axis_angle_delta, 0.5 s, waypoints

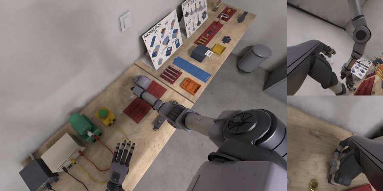R 565 -436 798, 0 0 -100, 85 -52 0, 12, tips 16 27 108, 22 64 109, 5 44 74, -11 40 66, -27 38 59. L 275 -42 994, 31 -85 -43, -15 40 -91, 96, tips 15 12 123, 26 -105 124, 5 -106 125, -16 -106 122, -40 -102 103. Base. Head -52 63. Camera 199 -50 1669, 28 -36 -89, -78 -62 0

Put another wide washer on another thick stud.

right position: 0.2 0.0 0.9; gripper: 0.0; thumb: 0.0 0.2 -0.1; index: 0.0 -0.5 0.0; middle: 0.0 0.0 0.0; ring: 0.0 -0.1 0.0; little: 0.0 0.0 0.0
left thumb: 0.0 0.0 0.0
base: 0.0 0.0 0.0
